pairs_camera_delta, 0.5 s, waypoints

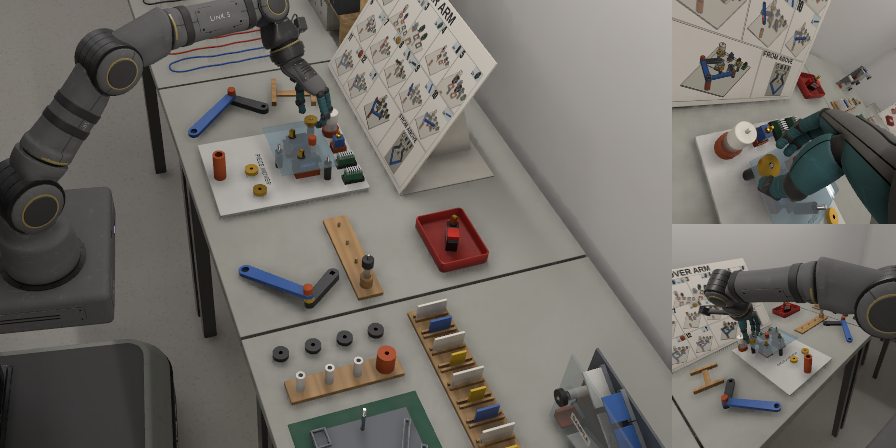R -45 -206 1704, -4 71 71, 72 51 -47, 36, tips 12 15 105, 18 64 105, 3 64 105. Camera 1134, 4 -71 -71

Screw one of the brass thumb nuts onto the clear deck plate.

position x=+0 y=-4 z=-1 rotation rx=+1.9 ry=-30.7 rz=-30.6 thumb thumb_x=+0 thumb_y=+0 thumb_z=+0 index index_x=+0 index_y=+0 index_z=+0 middle middle_x=+0 middle_y=+0 middle_z=+0
